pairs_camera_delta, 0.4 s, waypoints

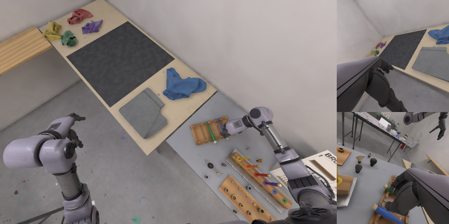R 356 134 814, 1 42 91, -96 25 -11, 27, tips 15 26 125, 22 68 125, 5 68 125, -11 40 66, -27 38 60. L -368 82 575, 0 38 93, 23 90 -37, 96, tips 15 12 123, 26 -105 124, 5 -106 125, -16 -106 122, -40 -102 103. Base. Head -14 68. Camera 1685, 0 -38 -93

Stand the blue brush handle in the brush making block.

R: position x=+8 y=-19 z=+48 rotation rx=+0.2 ry=+0.4 rz=-0.2 grip=+1 thumb thumb_x=+0 thumb_y=+0 thumb_z=+0 index index_x=+0 index_y=+1 index_z=+0 middle middle_x=+0 middle_y=+0 middle_z=+0 little little_x=+0 little_y=+0 little_z=+0 | L: position x=+0 y=+0 z=+0 rotation rx=+0.0 ry=+0.1 rz=+0.0
